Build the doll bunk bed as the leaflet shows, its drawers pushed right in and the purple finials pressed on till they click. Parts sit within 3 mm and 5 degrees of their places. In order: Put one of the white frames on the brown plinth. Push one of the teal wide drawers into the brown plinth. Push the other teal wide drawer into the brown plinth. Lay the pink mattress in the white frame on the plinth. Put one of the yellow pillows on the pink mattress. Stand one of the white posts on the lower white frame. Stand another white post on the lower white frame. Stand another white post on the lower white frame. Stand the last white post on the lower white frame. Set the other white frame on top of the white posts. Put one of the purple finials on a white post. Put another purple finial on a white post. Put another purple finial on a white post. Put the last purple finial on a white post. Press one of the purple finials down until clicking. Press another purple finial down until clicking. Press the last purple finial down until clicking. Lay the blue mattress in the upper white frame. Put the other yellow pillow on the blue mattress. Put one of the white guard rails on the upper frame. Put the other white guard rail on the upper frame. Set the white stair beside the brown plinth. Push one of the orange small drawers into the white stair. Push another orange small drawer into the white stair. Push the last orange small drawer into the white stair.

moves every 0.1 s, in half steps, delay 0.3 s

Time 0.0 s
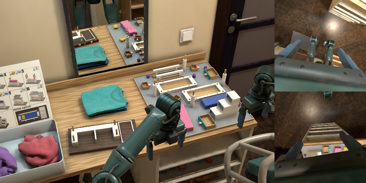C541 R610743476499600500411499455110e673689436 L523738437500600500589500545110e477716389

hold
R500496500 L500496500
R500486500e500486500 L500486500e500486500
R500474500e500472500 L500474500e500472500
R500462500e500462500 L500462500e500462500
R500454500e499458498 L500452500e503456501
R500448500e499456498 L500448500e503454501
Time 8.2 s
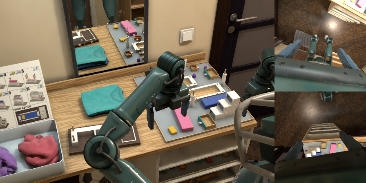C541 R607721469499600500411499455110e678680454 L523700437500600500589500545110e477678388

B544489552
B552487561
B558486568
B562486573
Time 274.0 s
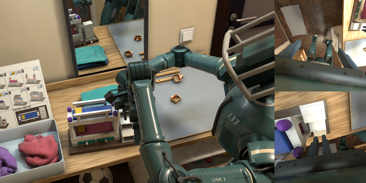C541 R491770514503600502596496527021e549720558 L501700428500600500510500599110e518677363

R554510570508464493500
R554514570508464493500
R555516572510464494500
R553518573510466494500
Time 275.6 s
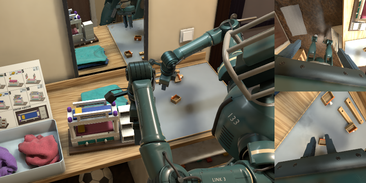C541 R536779576494594533524469592028e609701577 L501700429501600500510500599110e518677363

R553514576509464504500
R553512573510464506500
R553512573508464507500
R550516568508466507500
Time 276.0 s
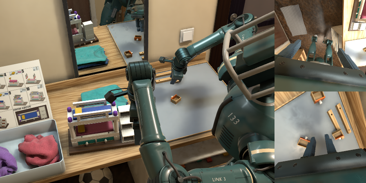C541 R548782592483591536499463593028e623693573 L501700429500600500510500599110e517676363

R546524564507468508500
R539530556506470506500
R522532538505480504500
R506534522
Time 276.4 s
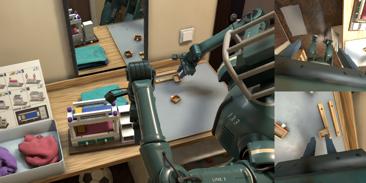C541 R558786607469588536478457587028e629686570 L501700429500600500510500599110e517676363

R498522508500498500500
hold
R500500500
hold
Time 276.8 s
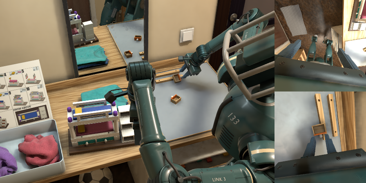C541 R561792613464587534471455584028e627687571 L501700429500600500510500599110e517676363

R499502503
R501514509
R500528516
R499532514
R498526513
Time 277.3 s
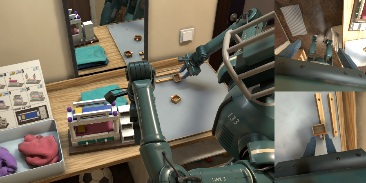C541 R561793613464587534471455584028e625688572 L501700429500600500510500599110e517676363

R497520511
R499518510
hold
hold
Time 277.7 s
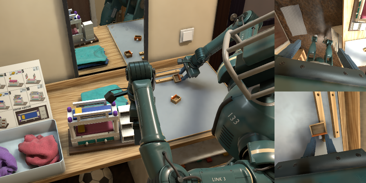C541 R561799616464587534471455584028e622692574 L501700429500600500510500599110e517676363

hold
R500500500500500500472
hold
hold
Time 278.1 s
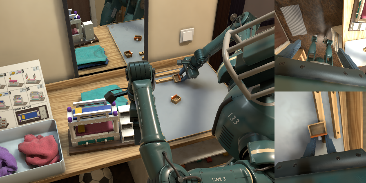C541 R561801617464587534471455584028e621693574 L501700429500600500510500599110e517676363

hold
hold
hold
R500496500
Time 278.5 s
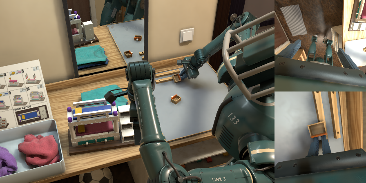C541 R561801617464587534471455584010e621693574 L501700429500600500510500599110e517676363

R501480497
R501460495
R501450495e526470485
R500452496
R499472498
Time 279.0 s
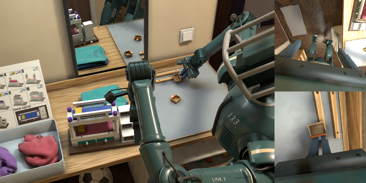C541 R561799617464587534471455584010e621692574 L501700429500600500510500599110e517676363

R500490500
hold
hold
R488498475497508499500
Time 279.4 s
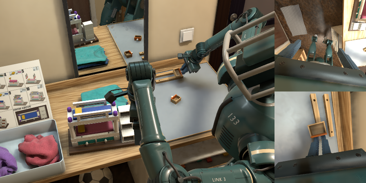C541 R561790616464587534471455584010e625686571 L501700429500600500510500599110e518677363

R474496450495518499500
R461490428495528499500
R455488413493532500500
R449486407492534498500
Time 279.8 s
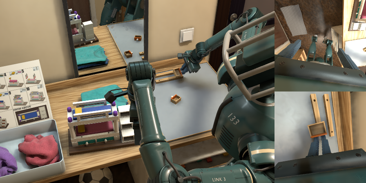C541 R559790612466588534474456586010e627687571 L501700429500600500510500599110e518677363

R449488407490536499500
R450488404491536501500
R453486405491536501500
R451486406489536501500
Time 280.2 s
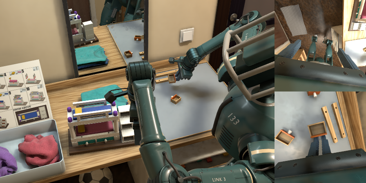C541 R551787597474589536492460591010e625691572 L501700429500600500510500599110e518677363

R450488409489536501500
R452488408489534501500
R451488406492534502500
R450488404492536502500
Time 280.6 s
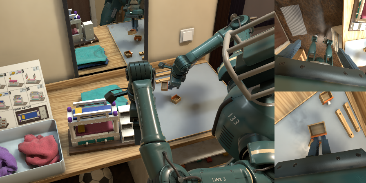C541 R539784574484592535520468593010e610701577 L501700429500600500510500599110e518677363

R450488404491536505500e400534495
R448486405491534505500e401530488
R448484405491534505500
R450488404491536505500
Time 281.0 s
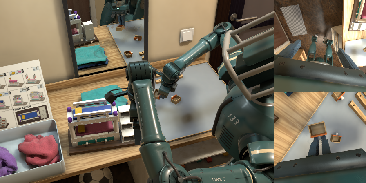C541 R528781553491594533544474586010e590710577 L501700429500600500510500599110e518677363

R448486405492536507500
R448484405495534507500
R450484404495534507500
R449490407493536508500
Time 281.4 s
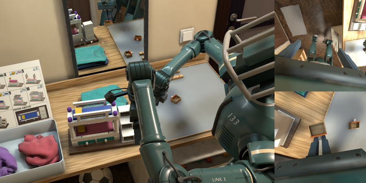C541 R517778533495596529566481573010e569716571 L501700429500600500510500599110e518677363

R447496408494536510500e419516436
R449506411496534509500
R452514417496532509500
R456528424496532509500
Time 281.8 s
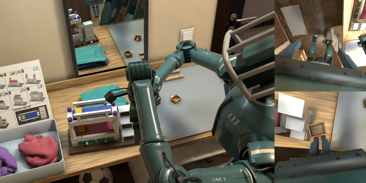C541 R507776515497597526582487556010e554720562 L501700429500600500510500599110e518677363

R461542432498530508500
R472558447498526508500
R478566462500520507500
R487568482499514505500
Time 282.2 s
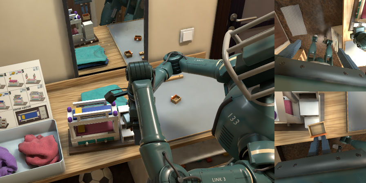C541 R496780495498597524595495531010e538727543 L501700429500600500510500599110e518677363

R493560495499510503500
R497540511
R498520520
R498506517
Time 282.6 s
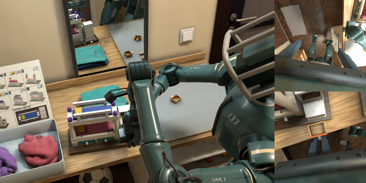C541 R492792488497597524598498519010e536732537 L501700429500600500510500599110e518677363

R500502507
hold
R500500500
hold
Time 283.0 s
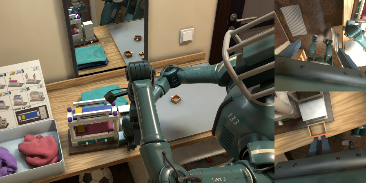C541 R491797491497597524599499517010e538734538 L501700429500600500510500599110e518677363

R502500503500494500500
R503502505500490500500
R504502507500488500500
R503500505500490500500
R500500507
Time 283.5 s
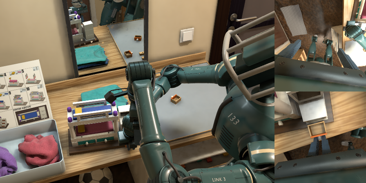C541 R492798492496597524598499521010e538734539 L501700429500600500510500599110e518677363

R499500510
R501500509
R500500504500502500500
R498500504500510500500
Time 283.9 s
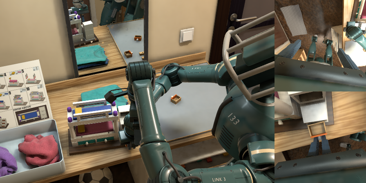C541 R492798493495597524597499525010e539734540 L501700429500600500510500599110e518677363

R494500506500518500500
R494500506500514500500
hold
hold
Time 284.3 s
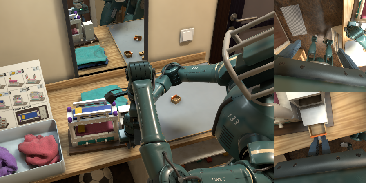C541 R492798494496597524598499520010e539734541 L501700429500600500510500599110e518677363

hold
R498502513
R495502524
R494502526
R494500522
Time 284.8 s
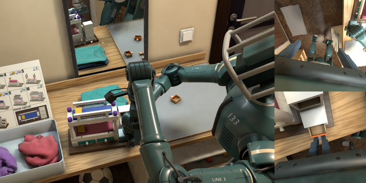C541 R491798495497597524599499516010e540734541 L501700429500600500510500599110e518677363

R495500519
R497500515
hold
R501500502
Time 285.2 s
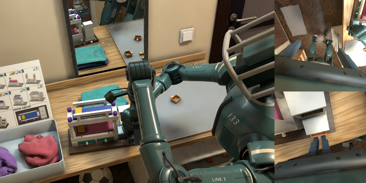C541 R490798500497597524599499516010e541733543 L501700429500600500510500599110e518677363

hold
hold
R500500500498500501518
hold
R500500500500500500500
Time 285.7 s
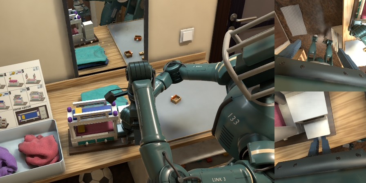C541 R490798502497597524599499516010e541733544 L501700429500600500510500599110e518677363

hold
hold
hold
R500494493
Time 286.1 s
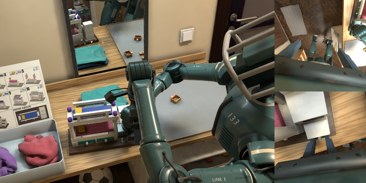C541 R490798502497597523599499516028e542733544 L501700429500600500510500599110e518677363

R502480483
R509462488500494500500
R521444504497484499500
R537446529497476499500
R555466547495468499500e551468570
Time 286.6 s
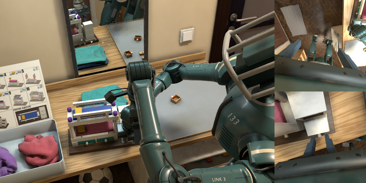C541 R491794499497597523598499518028e541732544 L501700429500600500510500599110e518677363

R563484558494464497500
R565496564495464496500
R557502571495464496500
R545504575495464496500
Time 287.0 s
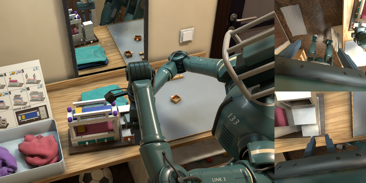C541 R501786508493598519592500539028e551725558 L501700429501600500510500599110e517677363

R535504581495464496500
R528502585495464496500
R519500586495464496500
R512502590495462496500
